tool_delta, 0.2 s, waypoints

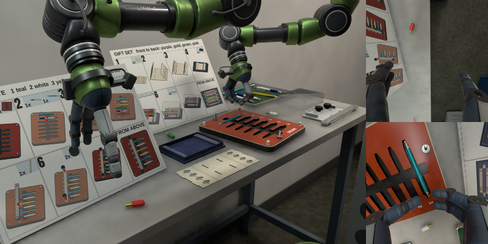R 191 380 1218, -3 100 0, -52 -2 86, 19, tips 0 -19 129, 12 17 131, -12 17 131. L -150 261 563, 0 100 0, 58 0 -82, 126, tips 0 75 145, 12 -74 147, -12 -74 147. Base. Camera 449, 0 34 94, 100 1 0

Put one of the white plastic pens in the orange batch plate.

R455524497503497524501t500500500i500501500m500500500 L499500500 B500500500
